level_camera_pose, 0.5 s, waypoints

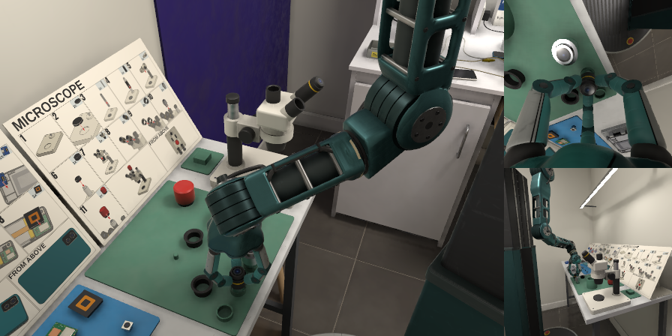R -35 627 478, 0 100 0, 11 0 -99, 24, tips 0 -20 152, 18 10 152, -17 10 152. Base. Camera 677, -1 63 78, 100 1 0
R491657370500600500511500401024t500500500i500500500m500500500 B500500500

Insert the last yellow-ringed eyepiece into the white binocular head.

R489640373490599503498503400009t500517492i480488488m520488489
